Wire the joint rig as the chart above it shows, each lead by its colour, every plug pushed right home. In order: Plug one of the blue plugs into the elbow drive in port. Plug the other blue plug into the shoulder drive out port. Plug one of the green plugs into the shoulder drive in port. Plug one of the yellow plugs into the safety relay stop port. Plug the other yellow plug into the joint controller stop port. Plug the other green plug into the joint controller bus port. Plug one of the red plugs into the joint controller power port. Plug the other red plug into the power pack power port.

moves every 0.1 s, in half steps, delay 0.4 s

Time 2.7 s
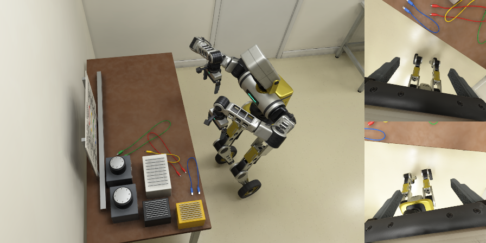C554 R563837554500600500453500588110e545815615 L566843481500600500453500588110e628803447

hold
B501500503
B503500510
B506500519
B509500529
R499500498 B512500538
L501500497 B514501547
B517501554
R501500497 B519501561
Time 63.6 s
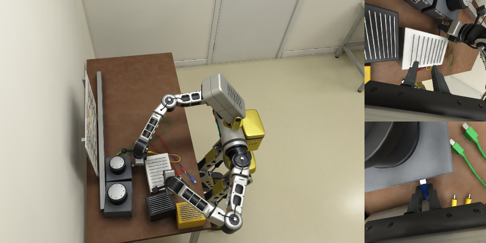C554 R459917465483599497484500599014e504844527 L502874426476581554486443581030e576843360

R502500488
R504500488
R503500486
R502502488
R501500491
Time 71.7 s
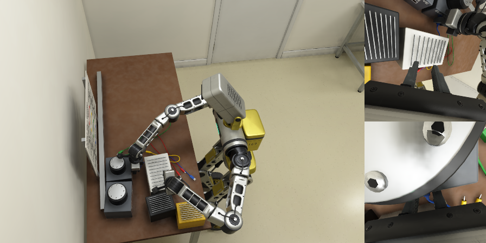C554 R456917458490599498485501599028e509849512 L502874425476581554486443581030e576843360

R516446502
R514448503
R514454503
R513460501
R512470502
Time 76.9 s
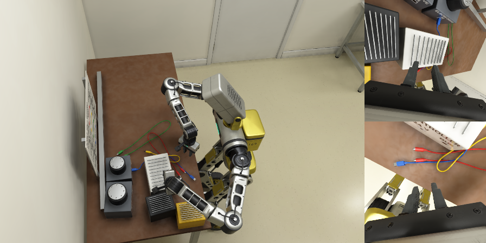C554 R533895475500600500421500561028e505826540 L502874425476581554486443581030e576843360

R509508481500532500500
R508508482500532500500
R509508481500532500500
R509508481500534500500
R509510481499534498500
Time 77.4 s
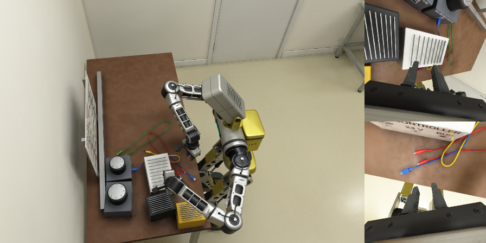C554 R536897470500600500444500583028e505825533 L502874425476581554486443581030e576843360

R509510481499532498500
R508510482502532499500
R508510482503532501500
R508512482504532500500
R508514484504532498500
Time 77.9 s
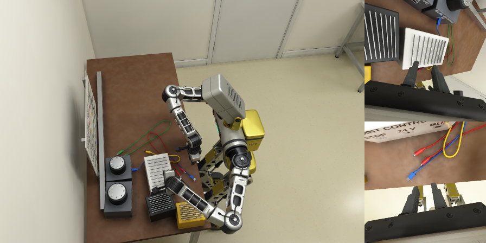C554 R539900464501600500473500596028e506825527 L502874425476581554486443581030e576843360

R508516484504532498500
R508518482506532498503
R508520482506532498500
R508522484506532500500
R508524484506532500496
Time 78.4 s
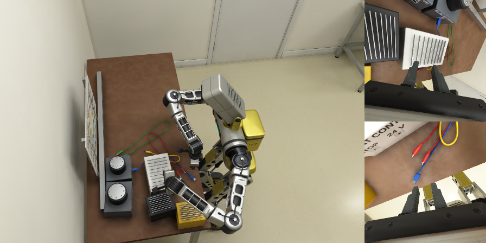C554 R541903460501600503503497600028e508827519 L502874425476581554486443581030e576843360

R508526484504534498500
R508526484504534498500
R508526484504532498500e511510474
R508524484504528498500
R506522484504524500500
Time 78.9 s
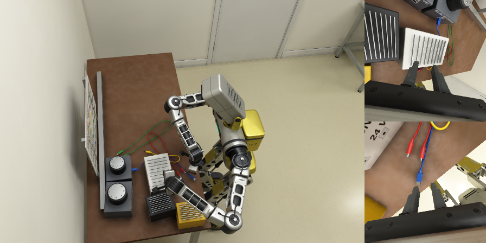C554 R543909455504600508534491594027e510830512 L502874425476581554486443581030e576843360

R504518488504518500500
R503510492502512499500
R501504497
R499502498500502500500
hold
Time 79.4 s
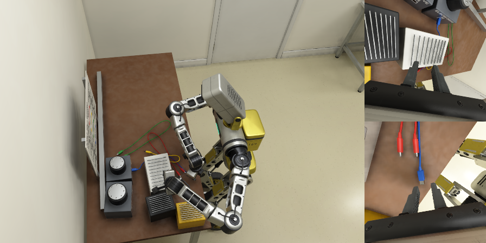C554 R545916450508599511558487581027e512834506 L502874425477581554486443581030e576843360

hold
R496486506 L504500498495494498500
R491470515 L506502498490488498500
R488454522 L509504496487480495500
R486448530 L513506495482476492500
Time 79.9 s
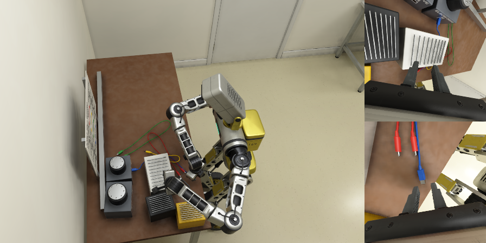C554 R545917450509599511561486578027e513835504 L502874425476581554486443581030e576843360

R482452536500498500500 L515506494479474491500
R480462541498494501500 L516508496481474491500
R482472544498492501500 L515508494482474492500
R481480547498490501500 L517508493479474491500
R480482550496488502500 L518510497481472491500
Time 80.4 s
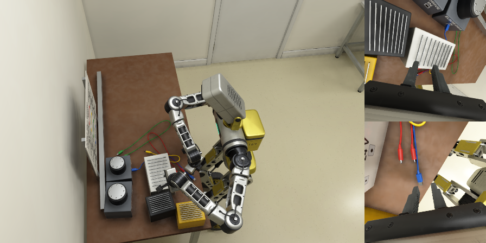C554 R542907455508599511561486578027e511829510 L504875424473588539470454584030e575842360

R479482554496488502500 L517510499484472492500
R481484558496490502500 L519510503490470491500
R480486560498490501500 L519510505494468490500
R479486565498488501500 L520512507495468489500e482488508
R478488568497488503500 L521512509498468490500
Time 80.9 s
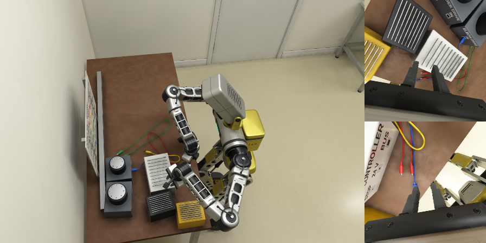C554 R537900468506599508554490584027e507824525 L509878423473595516446472579030e571839361

R479490569497488503500e508488581 L522514510498468490500
R479490569498488501500 L522516512496468491500
R479490569498490501500 L521516515496468491500
R478490572496490502500 L522516517496466491500
R478490572496488502500 L523518519496466491500
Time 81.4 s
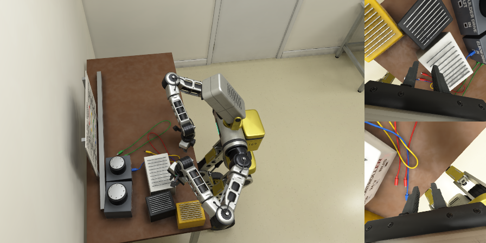C554 R531896486504600505545494589027e506821546 L514881425480598503422482560030e566837363

R481490569498488501500 L521518519498468490500
R483490568499490503500e542504580 L521520519498468490500
R485490567499490503500 L521522519496468491500
R486490566498488501500 L522522521496468491500
R486490566498486501500 L522522521496466491500
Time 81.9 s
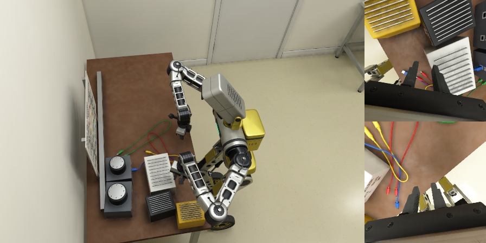C554 R525893505502600502534498594027e512822571 L520885429489599495406491534030e559836367

R488490566498486501500 L521524519498466490500
R488490566500486500500 L521524519498468490500
R489488563502486499500 L520524522496468491500
R488488564503484501500 L520524522496468491503
R486490566501484502500 L519526520499468492500
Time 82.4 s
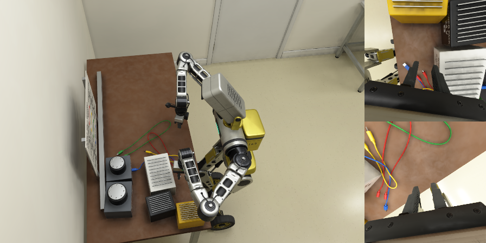C554 R521890524500600500523500597027e526826593 L526891435500599490400500503030e551837372

R487490568500486500500 L519528520501466491497
R487490568502486499500 L520530522503466492500
R487492568502484499500 L518534523504468494500e493514505
R489492567500484500500 L518536523504468494500
R491492567500484500500 L518538523504466494497
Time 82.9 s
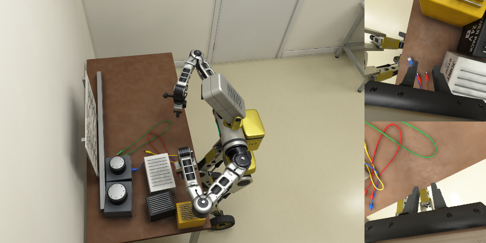C554 R518887542500600499509501600027e543833608 L532898440512599489404509472030e545841376

R489492567503484501500 L518540523504466494507
R486492564503484501500 L516540524505468496500
R487492557500486500500 L513538521503470497500
R490494550500488500500 L510534518503474497500
R493498540502492499500 L508526514503480497500
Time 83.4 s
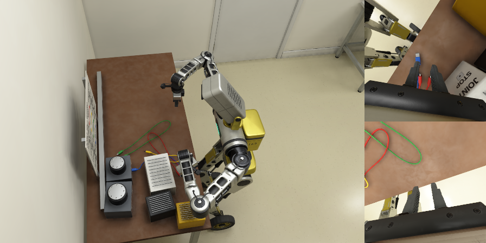C554 R515885560500600499494501600027e560842614 L537908447521598498419516444025e543846378

R494500528502494499500 L506518510501488497503
R497500514e506510500 L502508506502494499500
L501502502502498499496
L500500500500500500500
hold
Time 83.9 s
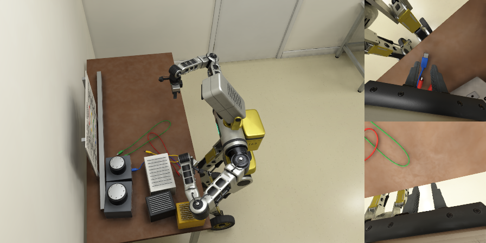C554 R512884574501600500483500599027e568846616 L540917451524597506435520426028e543853379

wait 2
L500502500
L500506500
L500508500
L501510502
L501512502502498499500
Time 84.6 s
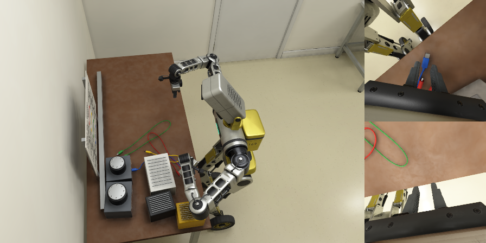C554 R512884575501600500483500598027e568847616 L540918452524597506436521426024e543854379

L501512502
L501512502
L501510502
L501510502
L501512502502500499500
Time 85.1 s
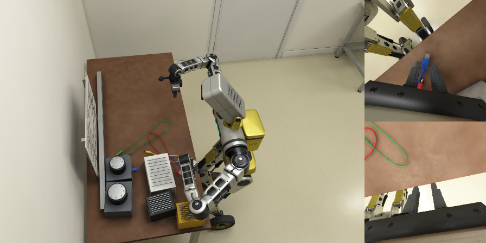C554 R512884575501600500483500598027e568847616 L540920452524597507437521425024e543855379

L501514502
L501512502
L503510501
L503510501
L503510501
